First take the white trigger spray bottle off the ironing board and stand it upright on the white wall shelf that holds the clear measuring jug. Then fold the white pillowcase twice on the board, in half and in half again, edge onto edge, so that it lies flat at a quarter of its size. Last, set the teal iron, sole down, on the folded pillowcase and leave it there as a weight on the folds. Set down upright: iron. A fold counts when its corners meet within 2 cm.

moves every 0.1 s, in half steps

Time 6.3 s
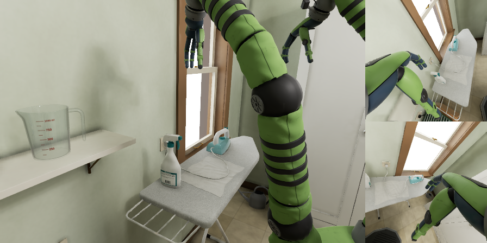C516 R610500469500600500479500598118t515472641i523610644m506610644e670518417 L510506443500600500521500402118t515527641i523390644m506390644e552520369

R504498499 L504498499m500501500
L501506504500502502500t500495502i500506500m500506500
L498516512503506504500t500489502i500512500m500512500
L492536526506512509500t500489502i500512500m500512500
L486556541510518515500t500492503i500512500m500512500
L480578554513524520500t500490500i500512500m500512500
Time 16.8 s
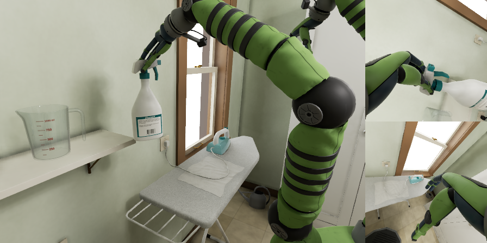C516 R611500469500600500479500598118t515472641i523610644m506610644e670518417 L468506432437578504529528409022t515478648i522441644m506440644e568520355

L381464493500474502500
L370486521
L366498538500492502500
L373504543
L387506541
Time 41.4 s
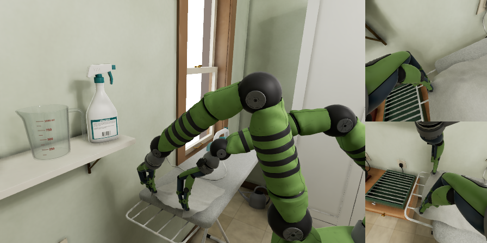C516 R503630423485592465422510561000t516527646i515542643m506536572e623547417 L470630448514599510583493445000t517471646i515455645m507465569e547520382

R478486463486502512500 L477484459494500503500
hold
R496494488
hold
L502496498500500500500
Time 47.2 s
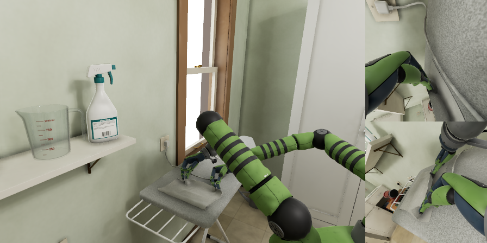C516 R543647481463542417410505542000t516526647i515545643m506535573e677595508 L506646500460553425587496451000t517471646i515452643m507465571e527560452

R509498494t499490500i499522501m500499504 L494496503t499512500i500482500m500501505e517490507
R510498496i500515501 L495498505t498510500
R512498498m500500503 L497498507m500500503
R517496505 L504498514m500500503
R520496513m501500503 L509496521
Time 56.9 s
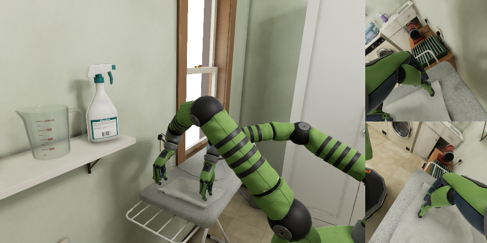C516 R531648466505600508444510418017t515517647i514566644m506532581e633578480 L479638480505600507554491584016t516482647i515437643m506465580e520540415

R498442488t499500500i501500500
R491444471500498500500i500498500
R482454452t499501500
R473470435500496500500i500498500
R470482430498496500500t499500499m500501500
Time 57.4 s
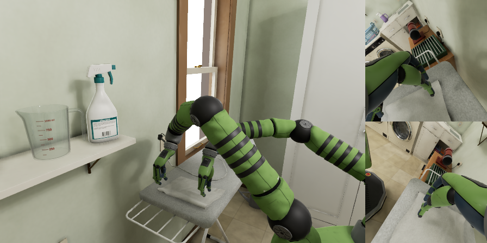C516 R528639459505600508445510417014t516519647i515564644m506532581e631575476 L479638480505600507554491584016t516482647i515437643m506465580e520540415

R474492437498496502500
R482494450
R489496467t499498499m500501501 Lm500501502
Lt499499499
hold
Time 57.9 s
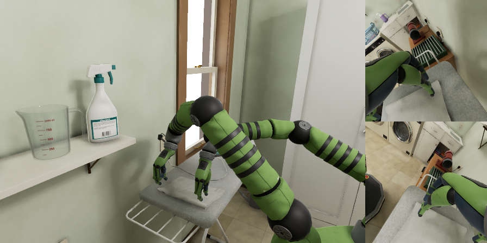C516 R524639451505600507446509416013t516521647i515564644m506534582e627574472 L479638480505600507554491584015t516481647i515437643m506465580e520540415

hold
Rt499497499
Lt499502499
R504500497m500500501 L502498498t499503499i500499500
R502508498 L502508498
R501520496t500497498 L500520498
R497536494 L499536496500502500500
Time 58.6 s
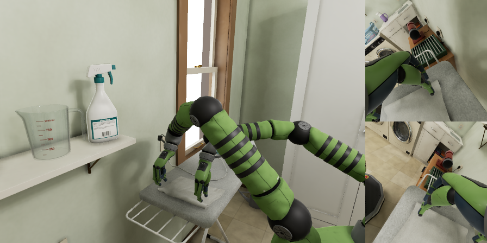C516 R524640451505600507446509416012t517522647i515564644m506534582e627575472 L479640480505600507554491584014t516480647i515436643m506465581e520541416

R497546494500502500500 L497546496
R497546494e491526506 L497544496
R499538494e491524506 L500540498
R499530496e493522505 L502530498
R502522498 L502522498
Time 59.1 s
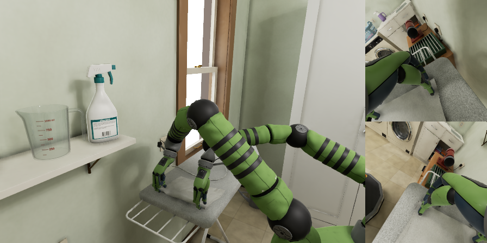C516 R523648450505600507445509417010t517523647i515564644m506534582e626579473 L478648480505600507555491583014t516480647i515436643m506465581e518543418

R502516498t498494499 L502514498
Rt498503499i500496500 Lt499497499i500502500
R504502501t498505499i500494500 L504502499t499495499i500504500
R505502503i500494500m501500500 L504502501t499495499
R507502505t499505499i500494499 L505500503t499495500i500504501m501501500
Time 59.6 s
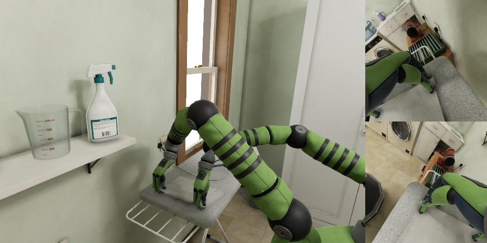C516 R523649450505600507445508417003t516528646i515558644m506534582e626580473 L478650480505600508555491583008t516475647i515439644m506465581e517544418

R507502505t499505500i500494500m500499499 L505500503t499495499i500504500
R507502505t499505500i500494500 L507502505t499495500i500505500
Rt499505500i500495500 L507502505t499495500i500505500m500501500
R507502505i500494499 L507502505t499495500i500505500
R507502505i500494499 L507502505i500505500
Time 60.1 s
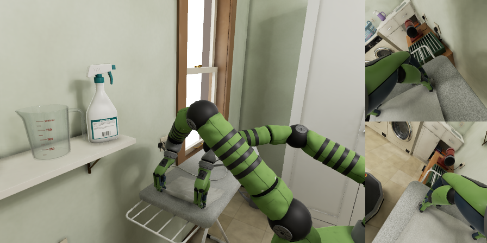C516 R524649451504600507445508417000t516532646i515550644m506534581e626580474 L479650481505600508555491583000t516471646i515446644m507465581e517544419

R507502505i500494499 L507502505i500506500
R507502505t499503499i500494499 L507502505t499496499i500506499
R507502507i500498499 L507502505i500506499
Rt499503500i501495498 L507502505t498496499i499506499
R507502505t499508500i501490496m501500497 L507500505t498495500
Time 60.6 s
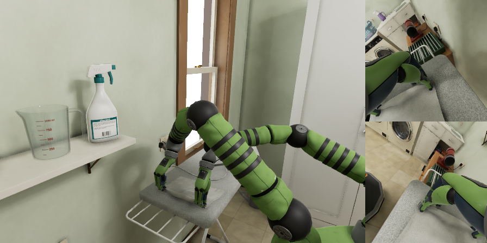C516 R525650452504600507445508417000t516532646i515549644m506534581e627580475 L480650482505600507555491583000t516467646i514451645m507466581e517545420

R507502505t499512499i502486494m501500496 Lt498495499i500501499
Rt499513499i502486494m500500496 Lt499497500i501505498
R505502503t500513499m500500496 Lt499492499i502510496m500501497
R504500501i502486494m500500496 Lt499488499i502514494m500500496
Rm500500496 L504498501t500487499i503515494m500500496
Rm500500496 Lm500500496
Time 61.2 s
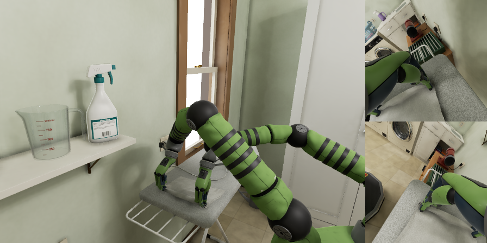C516 R525649453504600507445508417000t516533646i515549644m506535578e627579475 L480650482505600507555491583000t517467646i515451644m506465579e517545420

Lm500500496
Rm500500496 Lm500500496
Lm500500496
Lm500500496
Rm500500496 Lm500500496
hold
Lm501500496
hold
Rm501500496 Lm500500496
hold
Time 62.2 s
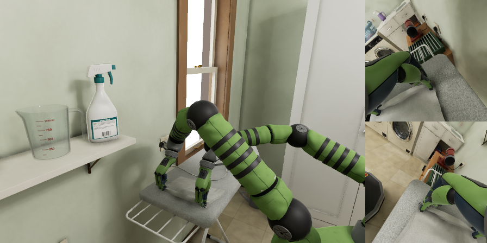C516 R525649453504600507445508417000t516533646i515549644m507535576e628579475 L480649483505600507555491583000t517467646i516451645m506465573e517545420

Lm500500496
Rm500500496 Lm500500496
hold
Lm500499496
hold
Rm500500496 Lm501499496
R502500500
hold
hold
Rm500500496
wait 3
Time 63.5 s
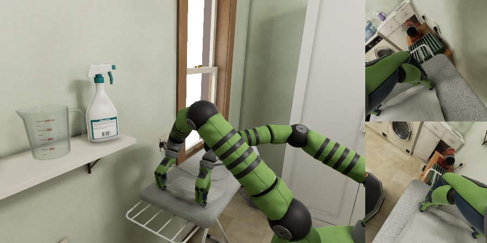C516 R525649453505600507445508417000t516533646i515549644m506535574e627579475 L480649483505600507555491583000t517467646i516451645m507464568e517545420

Rm500500496
hold
hold
Rm501500496
hold
hold
hold
Rm500500496
hold
hold
hold
hold
Rm501500496
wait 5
R504496499 L502496500
R504492501 L502492500
R509482505 L507480505500502502500
R512472510500502500500 L514470510
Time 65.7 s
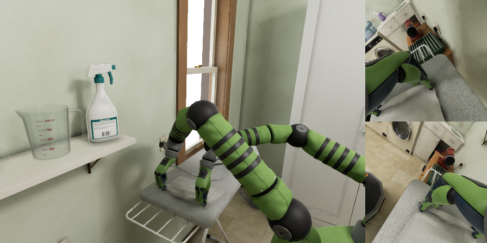C516 R525649453505600507445509417000t516533646i515549644m507535572e628579475 L480649483505600507555491583000t517467646i516451645m507464568e518545420

R517464516 L521458519e506494499
R522460523 L526454526500502500500
R529460530500504500500 L534452535500504500500
R537462539500506500500 L544454546500506500500
R542466546500506500500 L552462556500506500500
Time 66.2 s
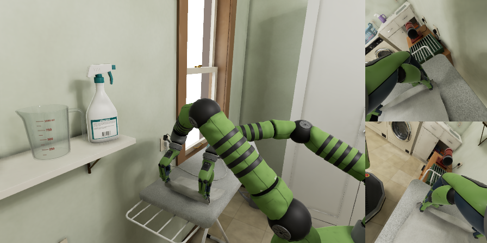C516 R529642458505600507443509418000t516533646i515549644m507535572e632575478 L485641489505600507557491582000t517467646i516451645m507464568e520543421

R545476552500506500500 L557474562500506500500
R547490555500506500500 L557490564500508500500
R547502555500508500500 L557502564500508500500
R544514550500508500500 L552516558500508500500
R537522543 L545526552500506500500
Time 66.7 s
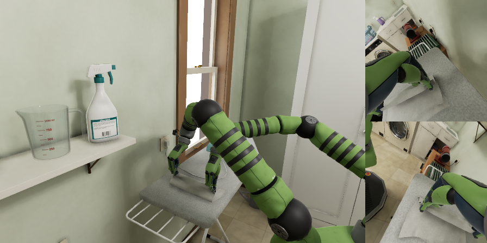C516 R538640469505600507440508421000t516533646i515549644m507535572e642572484 L495639501505600507560492579000t517467646i516451645m507464568e522546429

R529526532500504500500 L535532539
R522526521 L525532526
R514518512 L517522516
hold
L504504501
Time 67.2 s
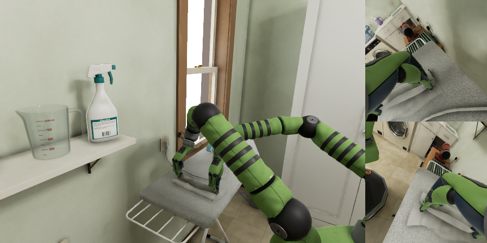C516 R541645473505600507438508422000t516533646i515549644m507535572e645573487 L500644506505600507562492578000t517467646i516451645m507464568e522549435

hold
hold
R505500503 L505500503
R509500509 L509500507e495510507
R512500514 L512500510
R514500514 L512500512
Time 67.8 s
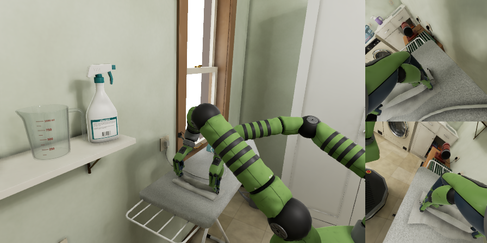C516 R542645474505600507438508422000t516533646i515549644m507535572e646573487 L501645507505600507562491578000t517467646i516451645m507464568e522550436

R512500510
hold
hold
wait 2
Rt499510499i502488495m500500497 Lt498489499i501512494m500500499
Rt499501500i501498497m500499501 Lt498499500i500502497m500501502
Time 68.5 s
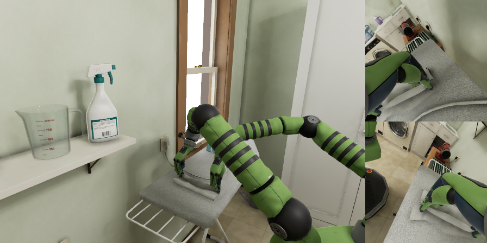C516 R544646476505600507438508422000t516532646i515549644m506535572e647573488 L501645509505600507562491578000t517467646i516451644m507464568e522551437

Rt499491500i500509499m500500502 Lt498509501i500491499m500502509
Rt499488501i500513500m500500503 Lt498513501i500488500m500502512
Rt498487500i500513501m500500503 Lt498513500i500487501
Rt498492500i500506500m500500503 Lt498507500i499494501m500500506
Rt499497500i500501500m500500503
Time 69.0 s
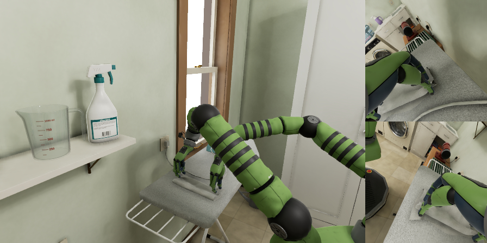C516 R544645476505600507438508422012t516521647i515562644m506533577e647573488 L501645509505600507562491578012t516479647i515437644m506467578e522551437

Rm501500503
Rm501500503 L504496501
R504496501
R505496503t498499499m500501503 L505496503
L505496503
R505494503t499499499m500501503 L505494503
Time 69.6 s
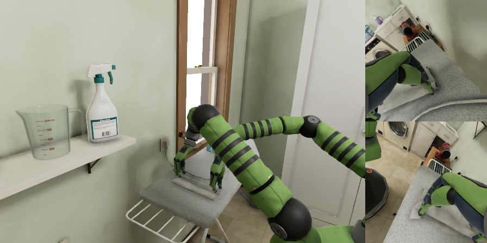C516 R544645476505600507438508422010t516523647i515562644m506533579e647573488 L502645509505600507562491578012t516479647i515438644m506468579e522551437

R507494505 L507492505
R509490509 L509490507
R512486510m499501503 L512486510
R512480512t499496498 L512480514
R512474514 L512472514
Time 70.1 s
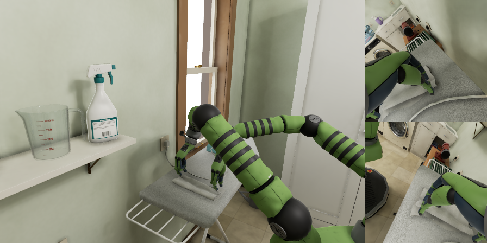C516 R545643478505600507438508422009t517524647i515562644m506533581e648572489 L503643511505600507562491578012t516479647i515438644m506468579e523551438

R512466514 L512464514t499501499m500499503
R512454514 L512454512i500501499
R510450511 L510450511
R509452509t498494499 L508452509
R507464505 L507464505t499502499
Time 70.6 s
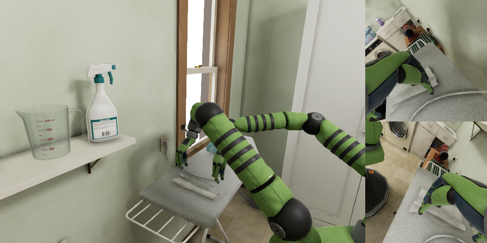C516 R547635481505600507438508422009t517524647i515562644m506534582e650569488 L505635514505600507562491578011t517478647i515438644m506467580e525550439

Lm500499502
Rt499496499 L504488499
Lm500499502
Lm500500502
Rm501500500 Lt499503498
hold
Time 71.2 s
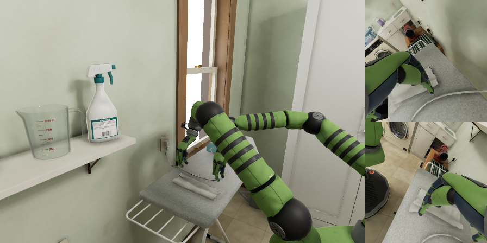C516 R547633481505600507438508422010t516523647i515562644m506533582e651568488 L505633514505600507562491578009t517476647i515438644m506466581e526549439

R501502496498500500500 L499502496498500502500t499504498m500500502
R499508492494500503500 L496508488493500505500
R495518485487500508500 L490520477487500508500
R492532477482500513500e511546533 L484530466480500513500
R489540471476500516500m500501501e516558538 L479538459474500516500e494526523
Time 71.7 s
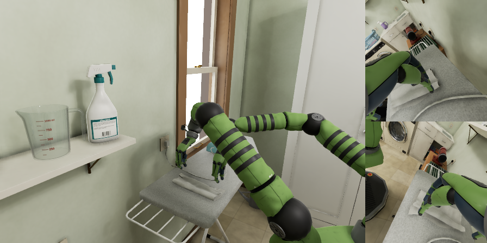C516 R546636479502600502438503421010t517523647i515562644m506533582e651571490 L503636511502600501562498578007t517475647i515438644m506467581e526550440

R489544467473500519500t499496498 L477542455471500519500
R489540469474500516500 L479544457473500519500
R492536475480500513500 L482540462476500516500
R495530483487500508500m499500501 L490532473484500511500e508516525
R498526490493500505500 L493528483489500508500e512510522
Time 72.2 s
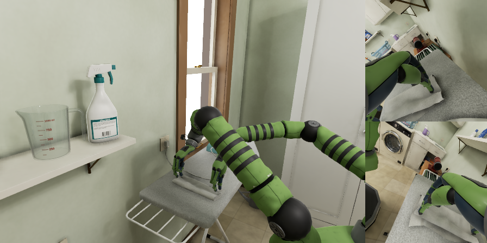C516 R543644474493599487439485422008t517525646i515562644m506534582e654581496 L498644503491598485561518577007t517475647i515438644m506467581e525555444

R501522494 L498524490e513506518
R504520497 L501520496
R504516499498502502500 L502516498
R504510501t499494499 L504510501
R505504503m501500500 L505504503t498506499
